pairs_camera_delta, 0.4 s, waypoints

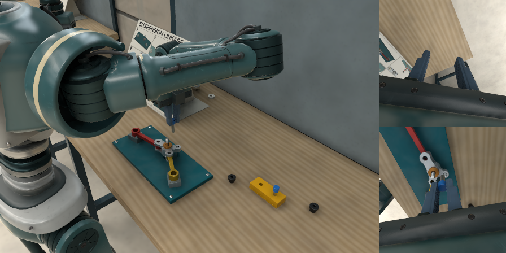R -51 -21 945, 1 81 59, 80 -35 48, 14. L -430 -260 1060, 0 81 59, -100 -2 3, 46. Base. Camera 687, -1 -81 -59

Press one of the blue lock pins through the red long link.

R: position x=-47 y=+16 z=+22 rotation rx=+0.1 ry=-0.1 rz=+0.1 grip=-14 | L: position x=+0 y=+0 z=+0 | base forward=+0 left=+0 turn_left=+0.0
